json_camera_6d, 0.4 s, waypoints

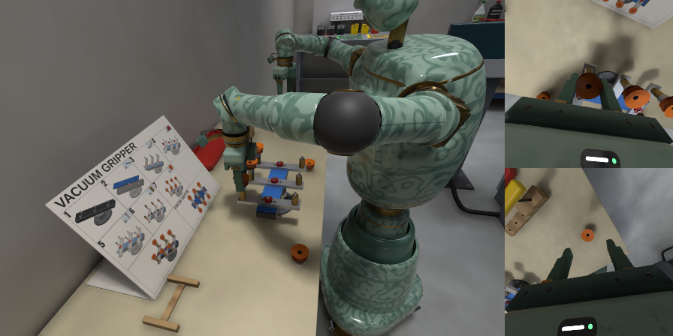R 142 -324 1163, 7 83 55, 61 -47 63, 64. L -29 36 716, 7 83 56, 17 -56 81, 40. Base. Camera 566, -7 -83 -55
{"right": {"position": [0.142, -0.324, 1.163], "rotation": [-0.788, -0.298, 0.538, 0.612, -0.473, 0.634], "gripper": 0.064}, "left": {"position": [-0.029, 0.036, 0.716], "rotation": [-0.984, -0.039, 0.176, 0.167, -0.562, 0.810], "gripper": 0.040}, "base": [0.000, 0.000, 0.000]}

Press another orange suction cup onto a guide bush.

{"right": {"position": [0.142, -0.324, 1.163], "rotation": [-0.788, -0.298, 0.538, 0.612, -0.473, 0.634], "gripper": 0.064}, "left": {"position": [-0.028, 0.048, 0.724], "rotation": [-0.984, -0.038, 0.175, 0.167, -0.558, 0.813], "gripper": 0.028}, "base": [0.000, 0.000, 0.000]}
